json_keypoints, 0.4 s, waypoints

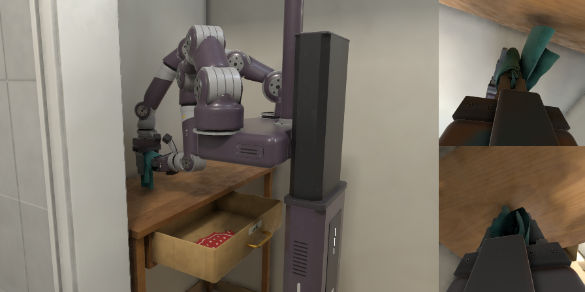R 492 3 874, 0 -1 -100, -19 -98 1, 53. L 460 5 911, 97 -19 -15, 17 98 -13, 12. Base. Camera -426 956 1203, 52 -83 -18, -85 -53 0
{"right": {"points": [492.1, 4.0, 994.3, 498.6, 39.2, 874.1, 484.7, -32.6, 874.6]}, "left": {"points": [343.5, 28.4, 928.3, 462.7, 20.9, 908.4, 457.1, -10.2, 912.6]}, "base": [0.0, 0.0, 0.000]}

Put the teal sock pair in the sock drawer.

{"right": {"points": [492.4, 1.2, 994.1, 497.3, 27.8, 873.8, 486.5, -28.0, 874.4]}, "left": {"points": [343.5, 28.5, 928.3, 462.3, 18.3, 908.8, 457.6, -7.6, 912.2]}, "base": [0.0, 0.1, 0.000]}
